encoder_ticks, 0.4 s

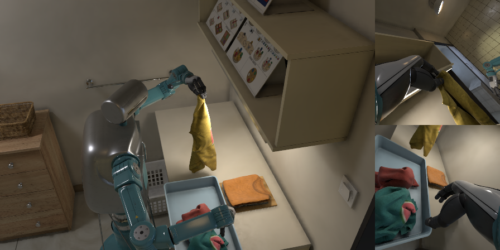R joints 35 81 -15 93 111 -77 -50, 445 -448 202, 0 0 -100, 58 81 0, 59, tips 15 10 125, 22 84 126, 4 84 126. L joints 90 39 -39 115 89 -41 11, 451 17 541, 31 -77 -55, -20 52 -83, 0, tips 21 -49 121, 21 -59 126, 5 -46 121. Torso joints 283. Base. Camera 167 -1284 1378, 13 79 -60, 98 -18 -3
2442,2972,1873,3101,3308,1172,1480,59,15,10,125,22,84,126,4,84,126,3068,2488,1601,3354,3065,1579,2172,0,21,-49,121,21,-59,126,5,-46,121,283,0,0,2048

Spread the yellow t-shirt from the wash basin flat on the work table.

2333,2884,2074,3125,3248,1098,1506,59,15,10,125,22,84,126,4,84,126,3069,2498,1607,3369,3065,1577,2184,0,20,-76,104,19,-30,112,5,-42,119,280,0,0,2048
